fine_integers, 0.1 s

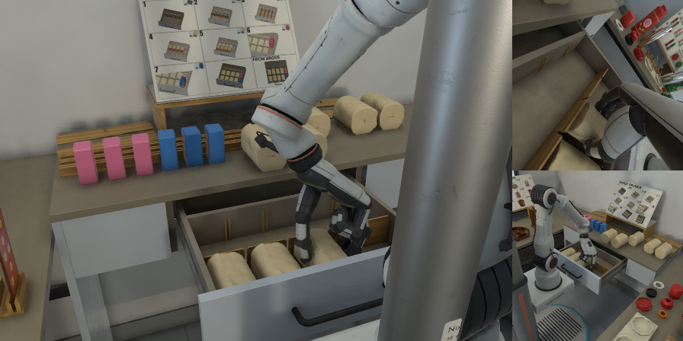R 369 -17 65, -26 20 -95, 0 -98 -20, 58, tips 22 25 177, 34 104 178, 9 104 178, -15 59 83, -30 58 75. Base. Camera -231 335 583, 85 -30 -44, -34 -94 -1
36892,-1712,6504,-29132,-420,3795,5795,2194,2478,17652,3383,10385,17768,896,10422,17797,-1451,5947,8315,-3046,5800,7543,0,0,0

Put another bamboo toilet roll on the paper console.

36946,-1954,8163,-29125,-414,3811,4335,2180,3044,17585,3363,10115,17722,877,10131,17716,-1486,5996,8287,-2973,5792,7539,-20,3,0
